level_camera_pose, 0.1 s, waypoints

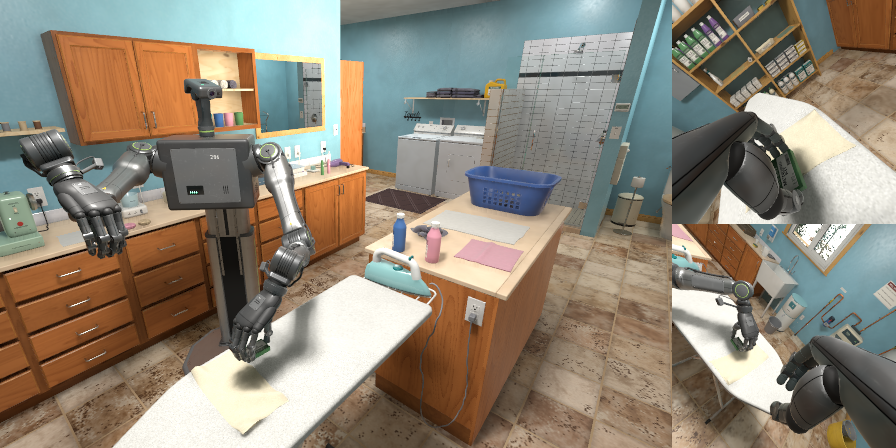R -531 338 735, -2 100 -5, 91 0 -41, 26, tips 18 33 148, 25 78 149, 5 78 149, -15 78 145, -33 81 130. L -228 653 769, 0 100 1, 71 -1 70, 60, tips 18 -16 148, 25 -94 149, 5 -95 149, -15 -92 145, -32 -91 130. Camera 1611, 0 36 93, 100 1 0
R367585434498600495591500459026t500500500i500500500m500500500r500500500l500500500 L443663442500600501571499570060t500500500i500500500m500500500r500500500l500500500

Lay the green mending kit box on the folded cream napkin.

R367584434499600495592499460027m500501500 L435670426500600500573500568045t501487498i500509499m500503500r500501500
